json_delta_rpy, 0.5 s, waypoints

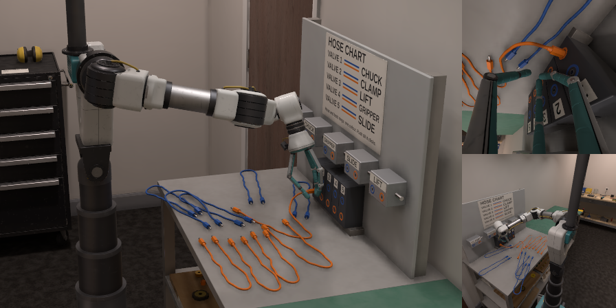R 683 -127 71, 20 -37 -91, 96 -10 25, 15, tips 0 -26 200, 6 3 200, -7 4 200. Base. Camera -233 -2191 1025, 28 90 -34, 96 -29 1

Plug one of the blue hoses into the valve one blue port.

{"arm": {"position": {"x": -0.9, "y": -0.6, "z": -7.9}, "rotation": {"roll": 2.5, "pitch": -3.3, "yaw": -21.6}, "grip": 0.10, "thumb": {"thumb_x": 0.0, "thumb_y": -0.1, "thumb_z": 0.0}, "index": {"index_x": 3.2, "index_y": 6.6, "index_z": 0.8}, "middle": {"middle_x": 0.3, "middle_y": -0.1, "middle_z": -0.1}}, "base": {"forward": -0.3, "left": 0.0, "turn_left": 0.0}}
